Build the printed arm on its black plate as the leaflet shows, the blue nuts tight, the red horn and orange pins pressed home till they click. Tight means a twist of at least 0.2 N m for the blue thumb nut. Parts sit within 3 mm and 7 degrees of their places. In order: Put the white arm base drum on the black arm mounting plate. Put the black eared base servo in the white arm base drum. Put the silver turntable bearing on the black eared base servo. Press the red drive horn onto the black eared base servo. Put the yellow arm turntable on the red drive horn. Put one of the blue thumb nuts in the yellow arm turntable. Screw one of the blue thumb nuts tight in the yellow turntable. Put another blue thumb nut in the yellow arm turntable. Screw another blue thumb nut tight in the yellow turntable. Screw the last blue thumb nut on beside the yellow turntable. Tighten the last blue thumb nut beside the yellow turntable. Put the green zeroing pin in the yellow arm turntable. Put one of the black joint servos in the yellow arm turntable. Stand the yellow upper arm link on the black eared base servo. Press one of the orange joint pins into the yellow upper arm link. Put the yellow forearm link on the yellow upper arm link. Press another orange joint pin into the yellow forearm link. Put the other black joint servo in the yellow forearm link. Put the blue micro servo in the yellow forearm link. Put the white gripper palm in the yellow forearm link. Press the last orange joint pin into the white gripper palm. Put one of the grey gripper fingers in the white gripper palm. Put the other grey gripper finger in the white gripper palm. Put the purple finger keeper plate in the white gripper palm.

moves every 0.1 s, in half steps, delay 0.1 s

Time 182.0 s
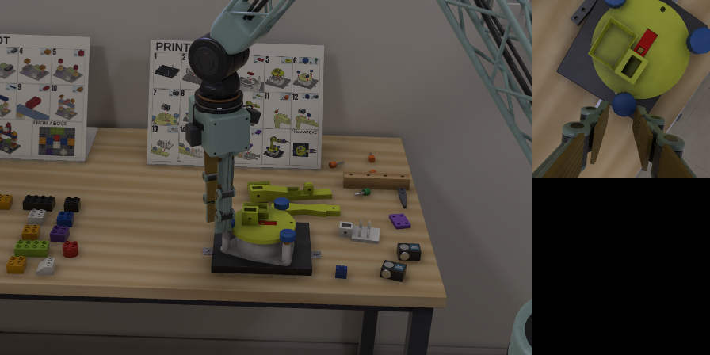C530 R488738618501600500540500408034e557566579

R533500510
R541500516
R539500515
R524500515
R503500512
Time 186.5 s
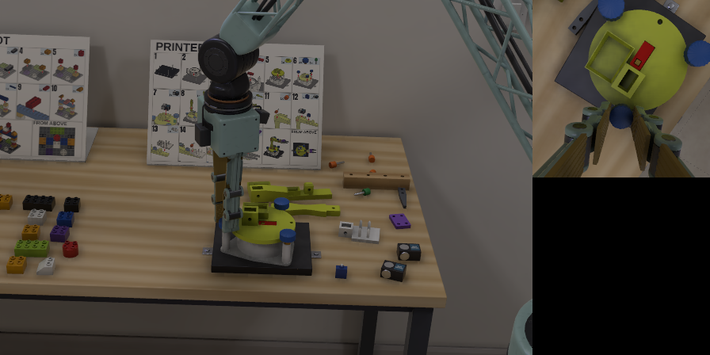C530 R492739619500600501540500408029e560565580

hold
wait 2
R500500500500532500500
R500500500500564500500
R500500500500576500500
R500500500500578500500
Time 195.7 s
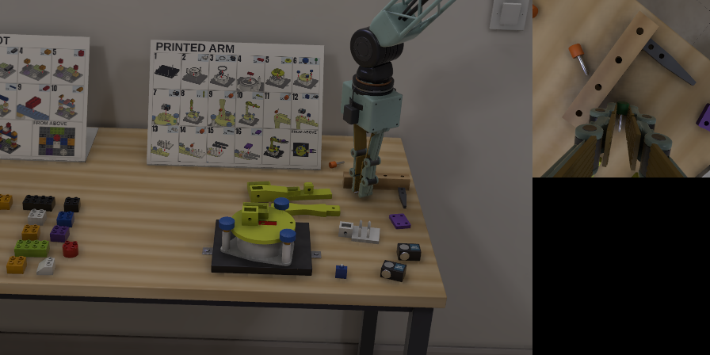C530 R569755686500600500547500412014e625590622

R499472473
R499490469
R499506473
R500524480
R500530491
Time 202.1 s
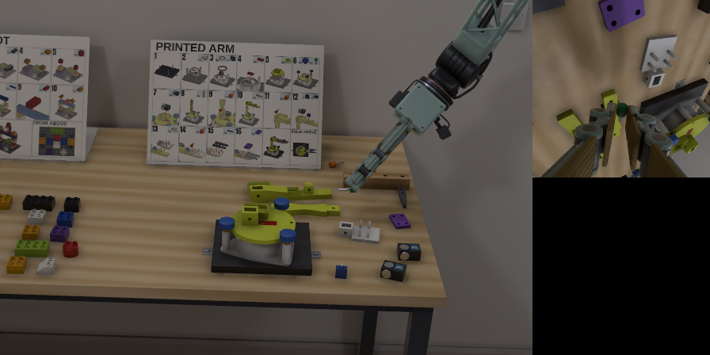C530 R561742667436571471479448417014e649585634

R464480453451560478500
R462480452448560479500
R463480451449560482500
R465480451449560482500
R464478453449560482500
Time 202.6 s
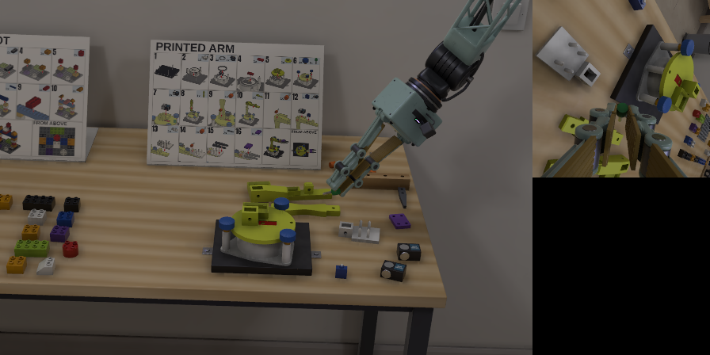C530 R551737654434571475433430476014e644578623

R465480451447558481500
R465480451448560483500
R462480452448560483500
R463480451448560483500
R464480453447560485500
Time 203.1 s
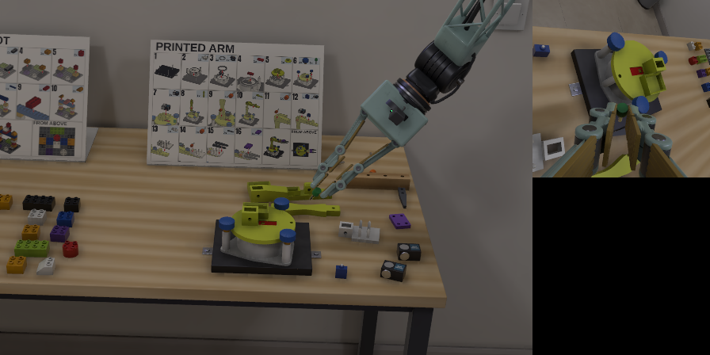C530 R541731641433571479430449550014e639572611

R465478451447560485500
R464482453449558486500
R467494457453554488500
R472506464460546491500
R483520479476528496500
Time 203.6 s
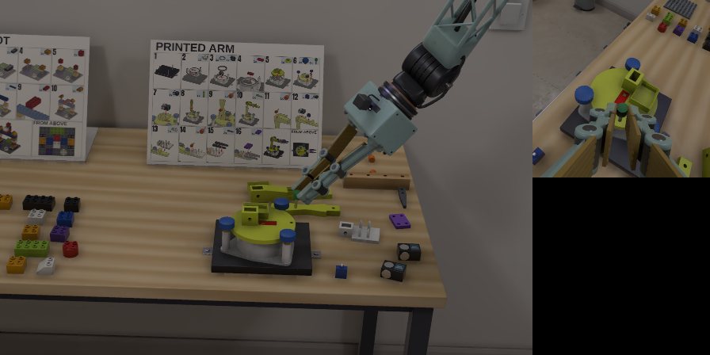C530 R531728628432571483468492594014e635568599

R494530493489510500500
R500520500
hold
R502500501
hold
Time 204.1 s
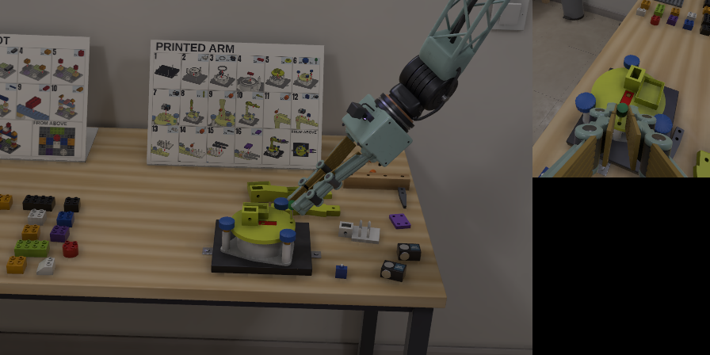C530 R530732626431570483476500597014e631571600

hold
R500502500501500498500
R500504500
R500506500
R502508501
R500508500
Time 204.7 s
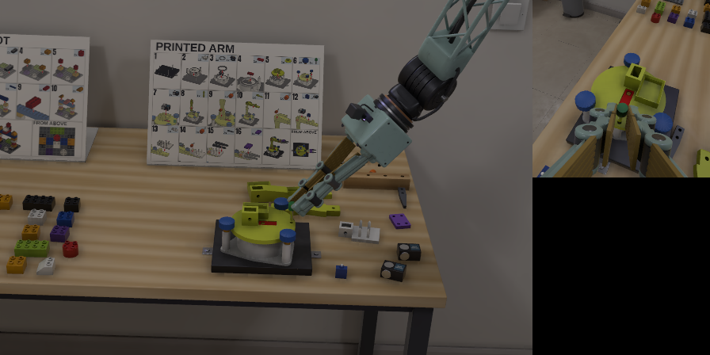C530 R530733626432571483476500597014e631571600

R500510500
R500516500
R500522500
R500524500
R500522500
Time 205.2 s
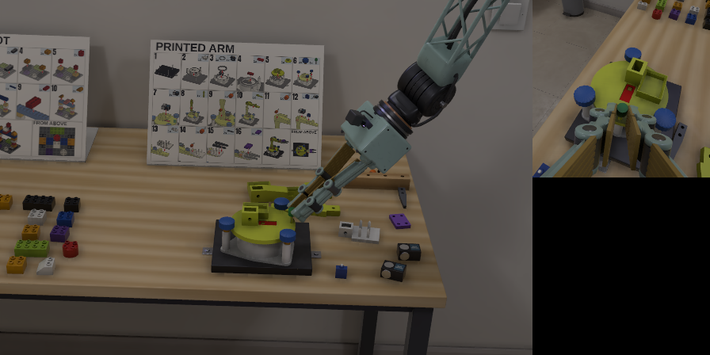C530 R530737626432571483476500597014e629573602

R500514500
hold
hold
hold
R500500500500500500510
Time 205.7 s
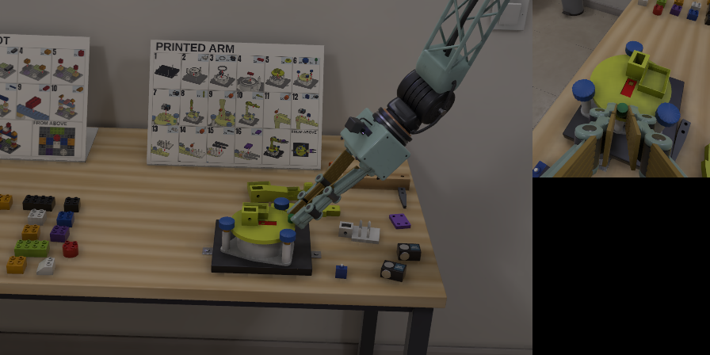C530 R530740626432571483476500597014e627575604

R500500500500500500507
hold
hold
hold
hold
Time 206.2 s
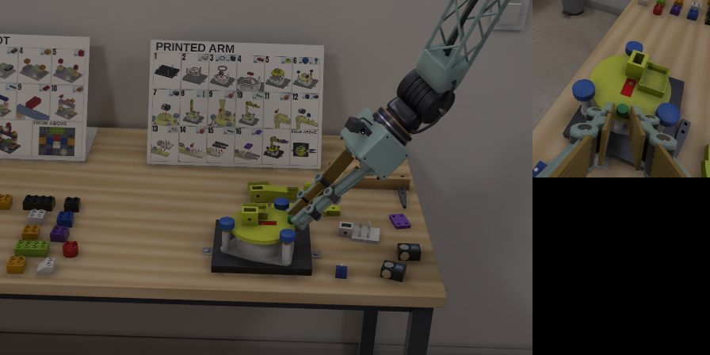C530 R530740626432571483476500597021e627575604

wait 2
R500486500
R503470499501498498504
R517462492510492493500
R533468484516486488510
R550482476524478480500
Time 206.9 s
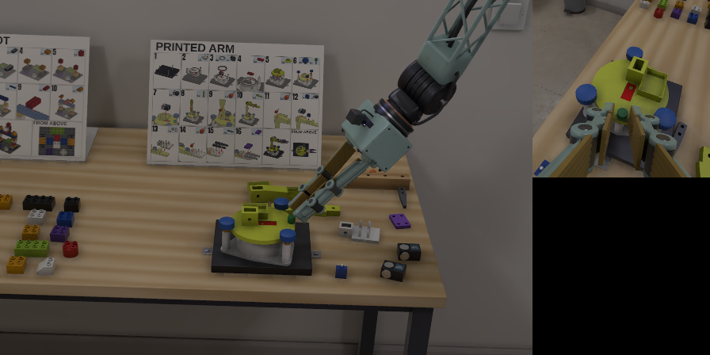C530 R532735626434573483473498596023e631571600

R562500473529470474506
R565510472529468474500
R562510475526468472506
R557508475523468473500
R554508476521470472500
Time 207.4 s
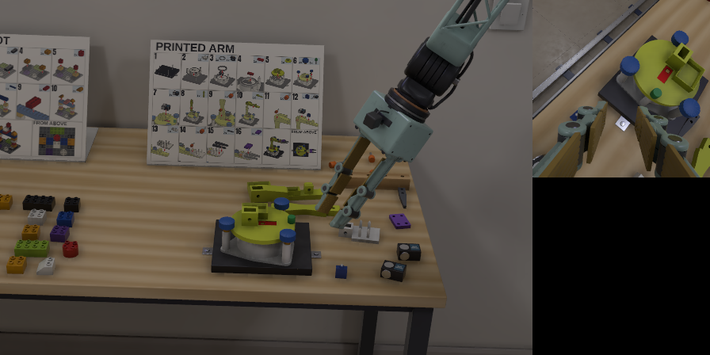C530 R547734619453587488448483584044e637561587

R554510476519470473506
R554510476517470472500
R554508476515470472500
R556510477513468471505
R562516475514464469500
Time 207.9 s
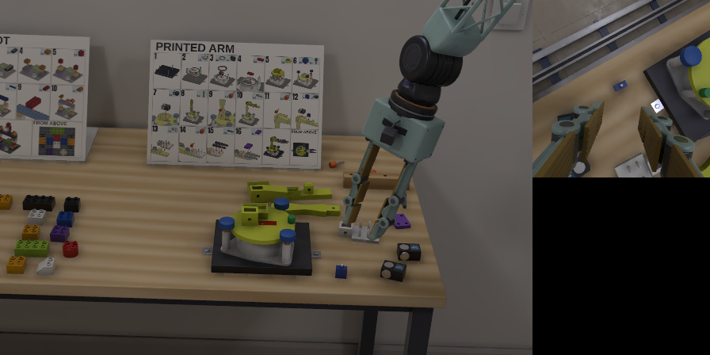C530 R562735612475597494423484562050e638557578

R561528477512466468504
R548546480510472474500
R532556488506480481500
R517548492503490488500
R505528498
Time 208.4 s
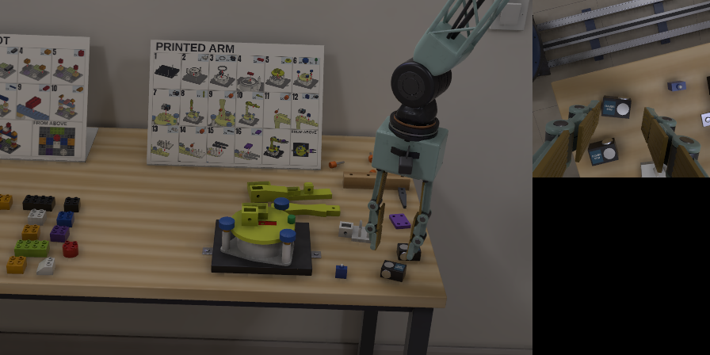C530 R575745607497600500407498538059e631560575

R503512499
hold
hold
hold
R500510500
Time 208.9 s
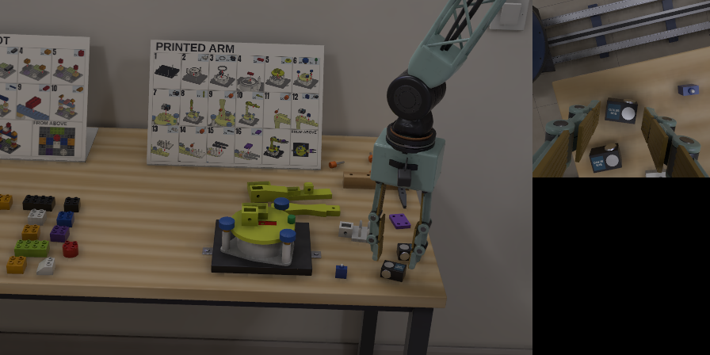C530 R576748607500600500407500537059e627562576

R500522500
R500526500
R500522500
R500514500
hold
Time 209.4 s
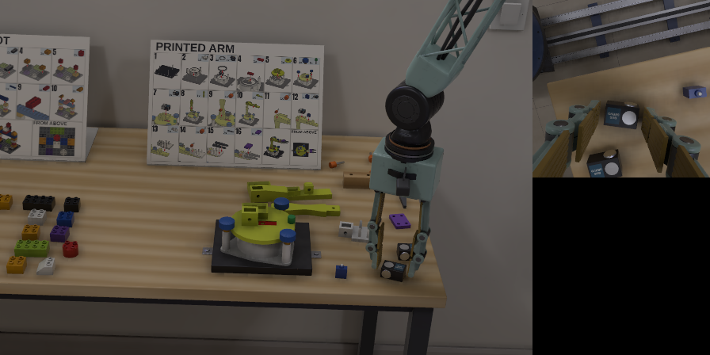C530 R576754607500600500407500537059e624565578

hold
R500500500500500500472
R500500500
hold
hold
hold
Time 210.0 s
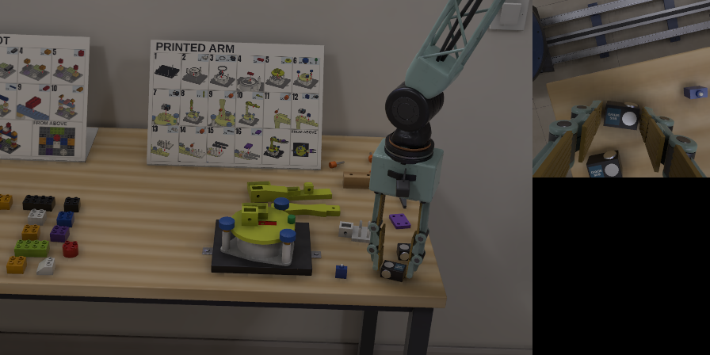C530 R576754607500600500407500537047e623565578

hold
hold
hold
R500484500
R495464502
R474444510500496500500
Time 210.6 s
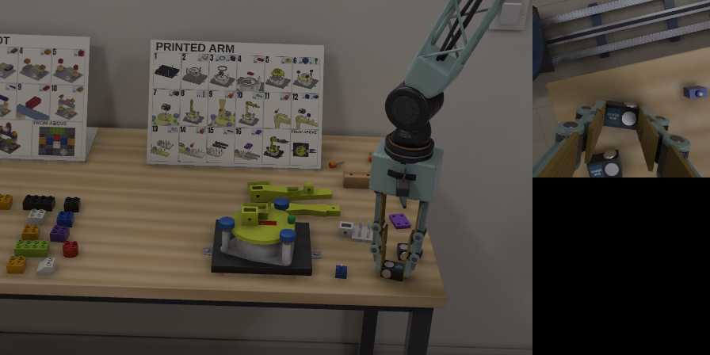C530 R576753607500600500407500537043e624564578

R445434521498490499500
R416432530499486497500
R399436536500486500500
R391440537500484500500
R392438540501484503500
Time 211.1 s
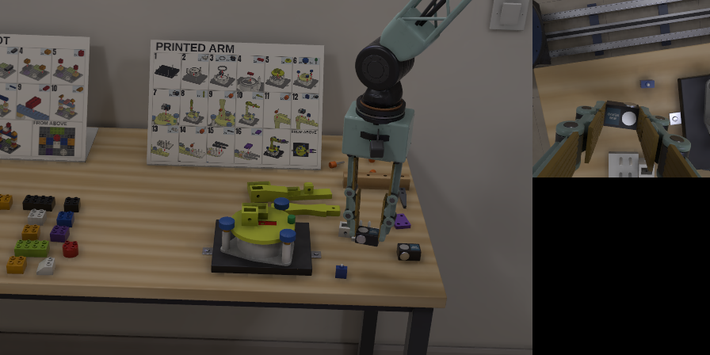C530 R559735613501600500404501528043e626562575

R390440541500484504500
R391440539500484504500
R391438539501484503500
R392442540503484503500
R395456539503484503500
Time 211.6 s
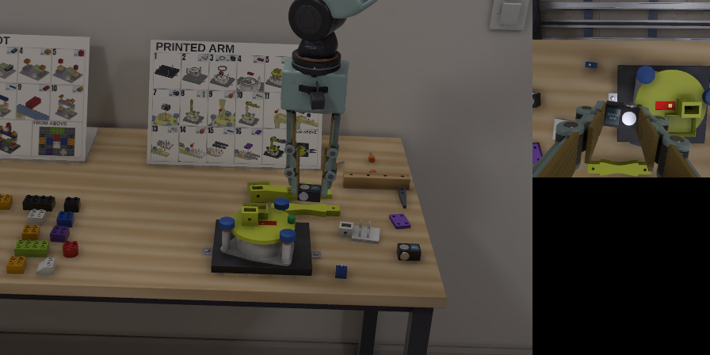C530 R530718624502600499401502513043e616570578

R400476537502484505500
R422518528500488504500
R450554519500492504500
R474574510
R492572503
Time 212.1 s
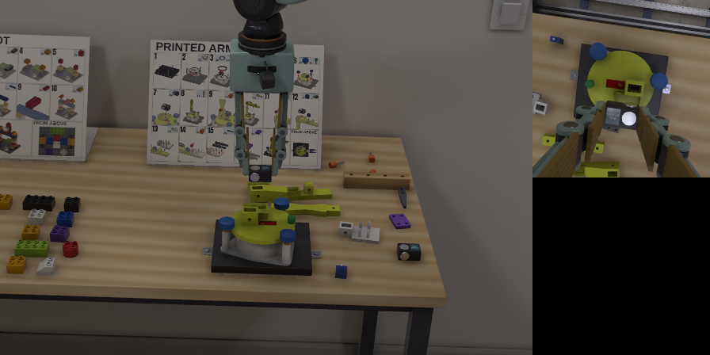C530 R507716632502600499400502501043e602584584

R500558500503500503500
R502544501
R502524501
hold
hold
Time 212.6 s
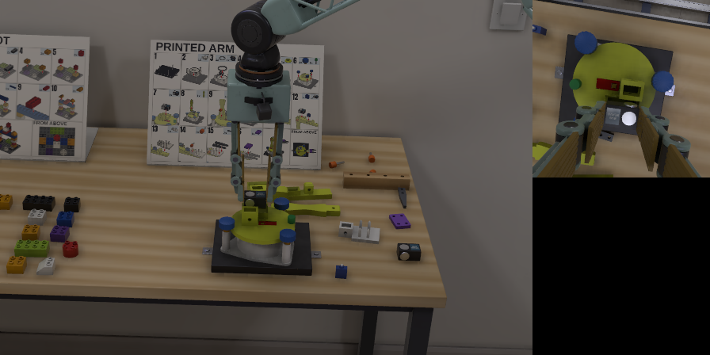C530 R506730633500600500400500500043e598588585

hold
hold
R500500500502500501500
R501504498
R501506498
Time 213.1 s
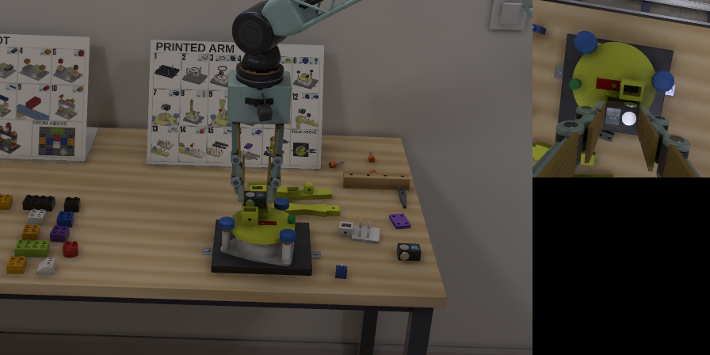C530 R507730632500600501400500500043e598588585

R500508500
R500510500
R500516500
R500520500
R500512500
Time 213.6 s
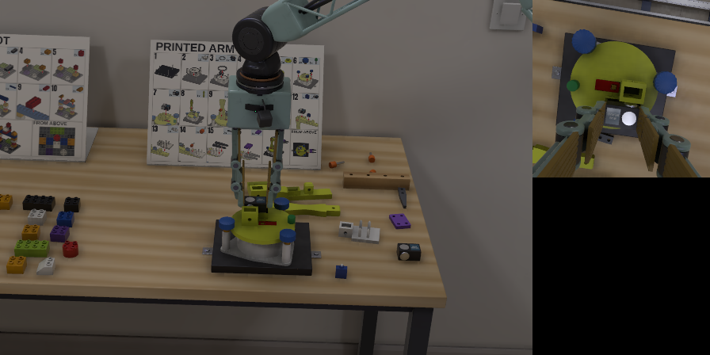C530 R507733632500600501400500500043e598589585

hold
R500500500
hold
R500500500500500500510
R500500500500500500509
hold
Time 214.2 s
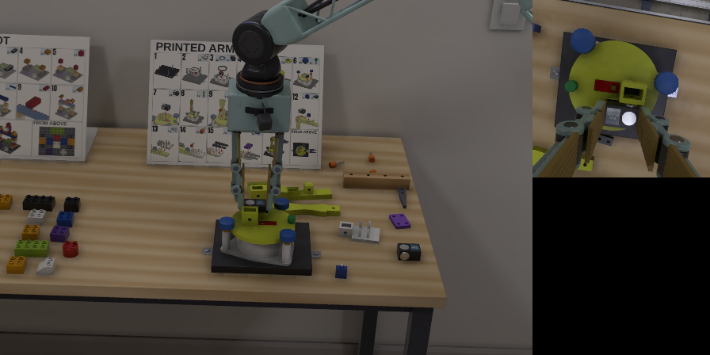C530 R507734632500600501400500500043e597589585

hold
hold
hold
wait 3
R500484500
R502468501500496500500
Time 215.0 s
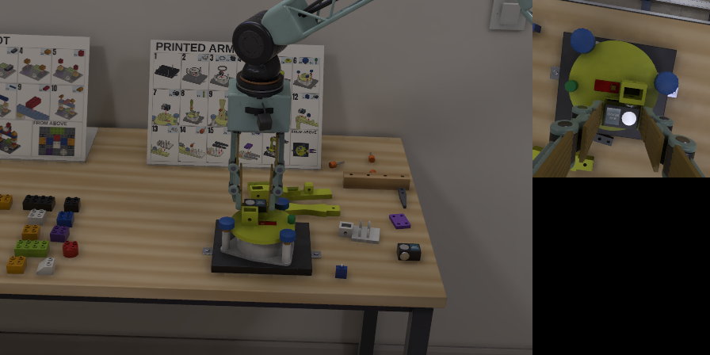C530 R507734632500600501400500500053e597589585

R515452511499486506500
R528454521501476513497
R542474530503464519500
R547502532504456521495
R548518535505456522500
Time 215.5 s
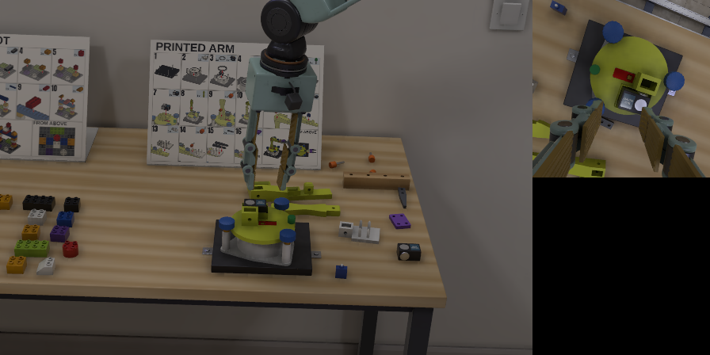C530 R513725637489599502403489477049e608580585

R543516530506460520500
R540516529507464518500
R536518527508468517500
R533514524509472515500
R530514520510472513497
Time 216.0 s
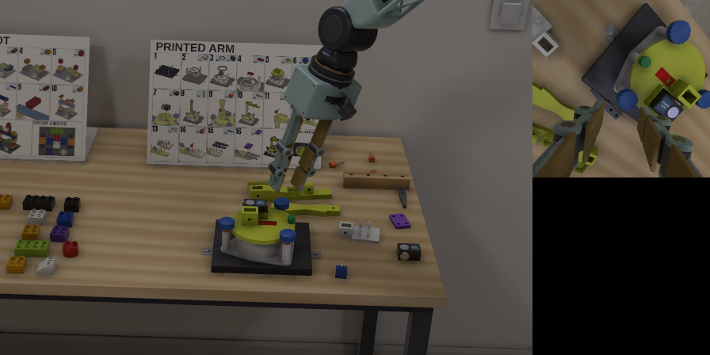C530 R524730645470595501421476444048e621572591

R531514523510472513496
R528512521510476513500
R526512520508478512500
R526512516509478510500
R527512519510478511500
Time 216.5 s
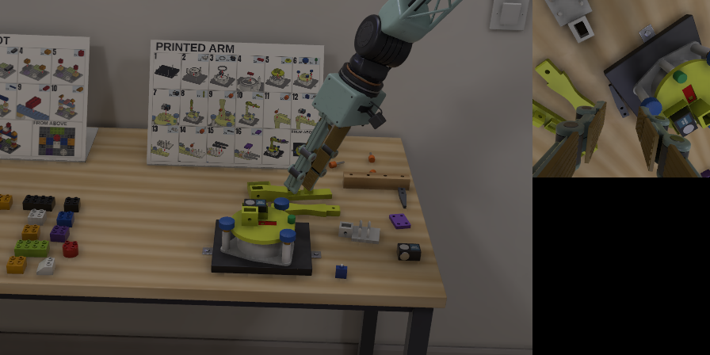C530 R532734651458591501439473425044e628570597

R526510516510478511500
R527512519510480511497
R525514518512480512500
R525512518512480512500
R525512518512480512500
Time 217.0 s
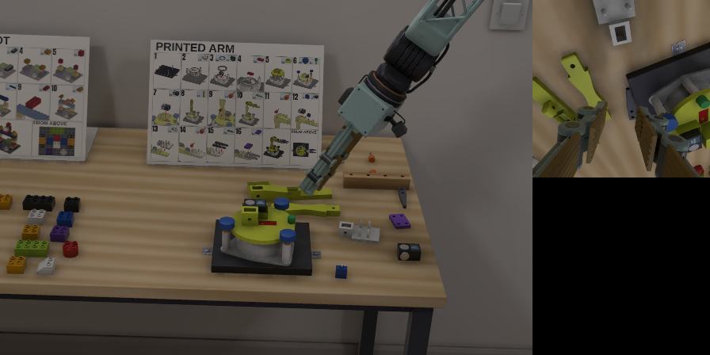C530 R539737655448586501459476412041e633571603

R524512520512480512500
R527512519514478513500
R529512519516478514500
R529512519516480514500
R528518521516480514497
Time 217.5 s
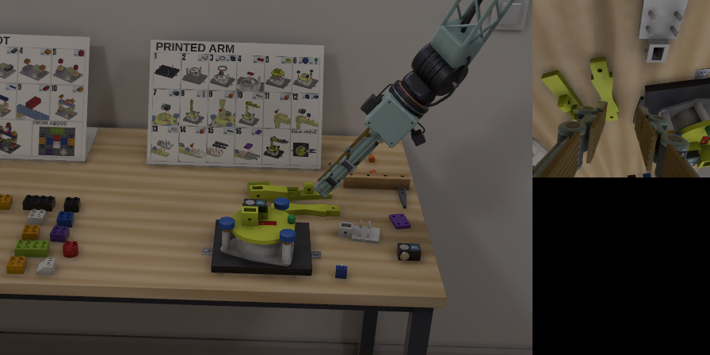C530 R547740660438579501479485403041e638573611

R531528523518478513500
R533532524521476516500
R523532517514484513500
R511534509506492505500
R502524501
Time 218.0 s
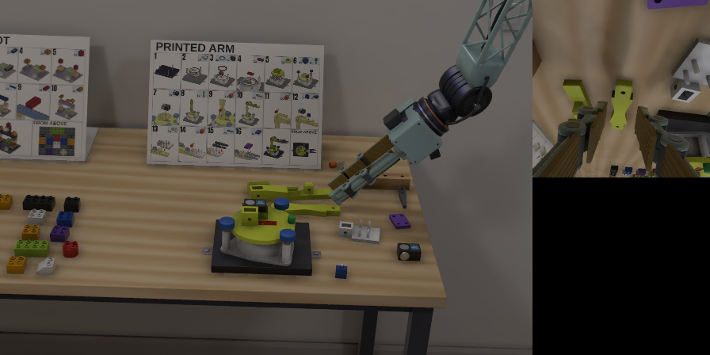C530 R554748666429571501498499400041e642580623

hold
hold
hold
hold
hold
R500512500
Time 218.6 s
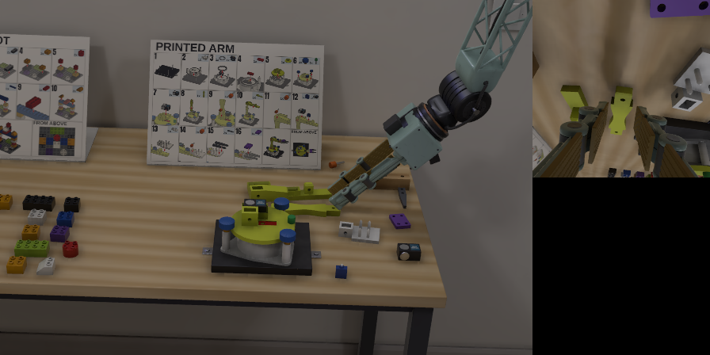C530 R554750666430571501498500400038e641582625

R500524500
R497530501
R500526500
R500516500
hold
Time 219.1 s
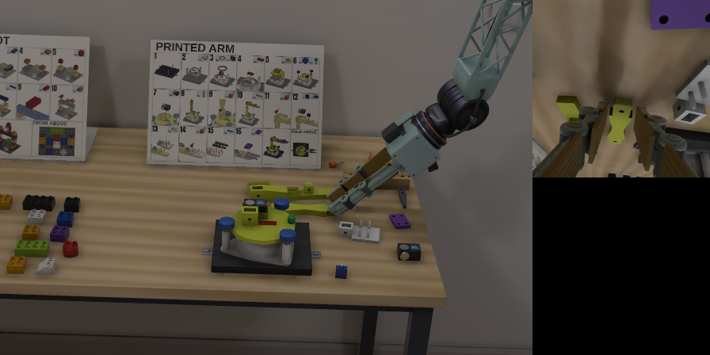C530 R554756666430571501499500400038e639586628

hold
R500500500500500500462
hold
hold
hold
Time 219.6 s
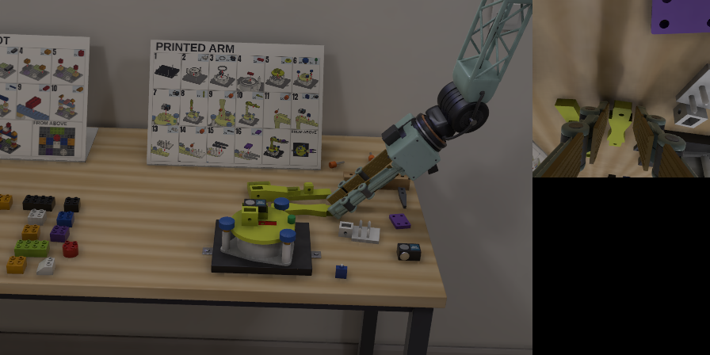C530 R554756666430571501498500400030e638587629

hold
hold
hold
hold
R500482500
R500462500
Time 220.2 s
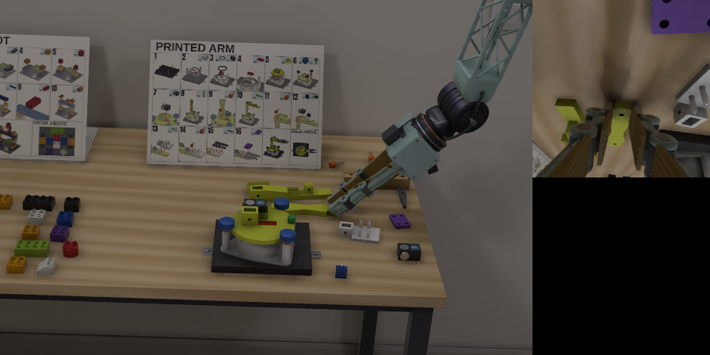C530 R554756666430571501498500400023e638587629

R501436498
R500420500
R499408497503498499500
R495406496505498498500
R486408487513494495500
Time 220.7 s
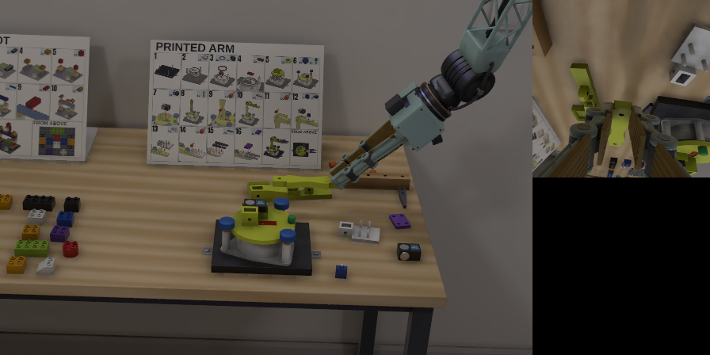C530 R554736666430571502499501400023e645574618

R477412479522488490500
R466422467532482483500
R460434462539480480500
R460450462538480480500
R466464467533482480500
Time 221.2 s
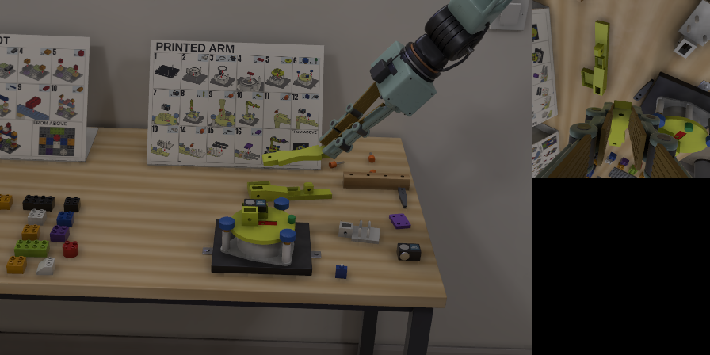C530 R546715658439578512515527405023e649559595

R469472471530484483500
R474478475524486486500
R483486484515490491500
R487490490509494495500
R489490491507494494500
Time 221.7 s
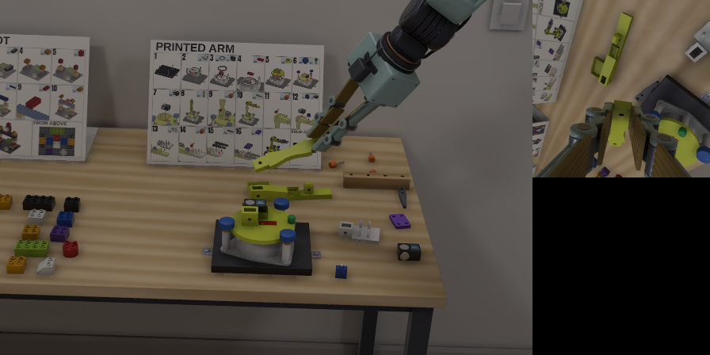C530 R539709652448583523531543415023e646554580

R489490491508494493500
R489492491510494493500
R490492489510494493500
R490492489510494493500
R490492489510494493500
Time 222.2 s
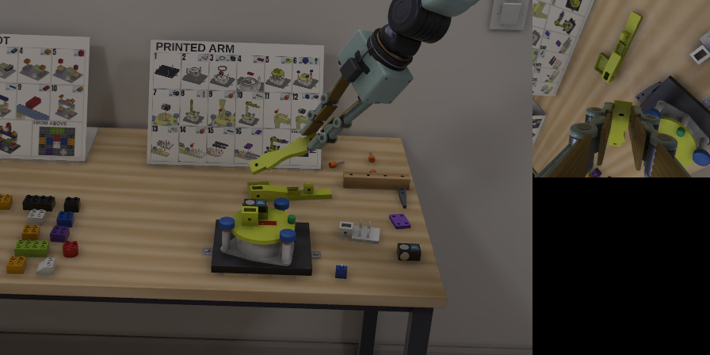C530 R536706649452584527539547421023e645553576

R489492491510494493500
R490490489510494493500
R488490488510494491500
R488490488510492491500
R487490490510492491500
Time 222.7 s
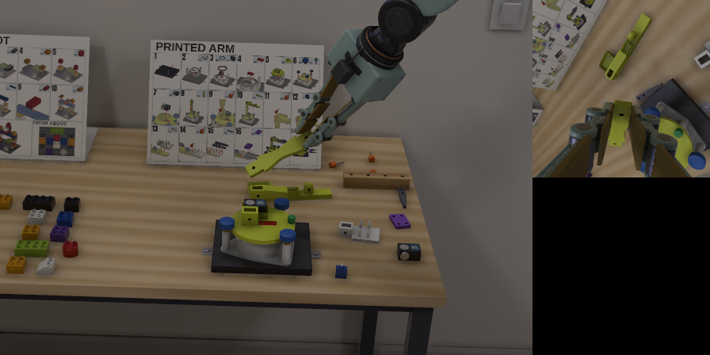C530 R533704646457584531548551429023e643553572

R488490488510494491500
R488490488511494490500
R487488490511492490500
R486488487511492490500
R475480473520484480500
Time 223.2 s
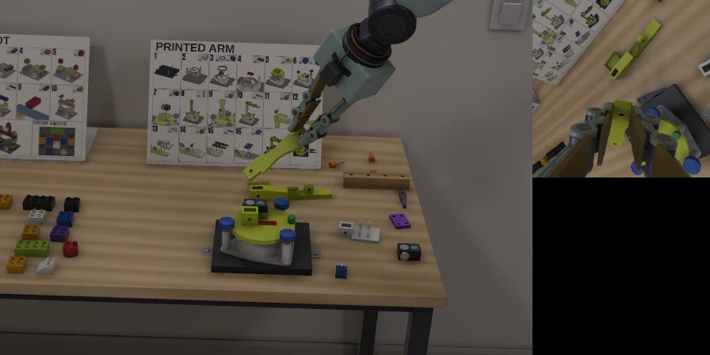C530 R530701643462585537558553437023e640553568

R459466460532476468500
R449456453536472459500
R445454451537472455500
R445456451536470455500
R446458450534470454500
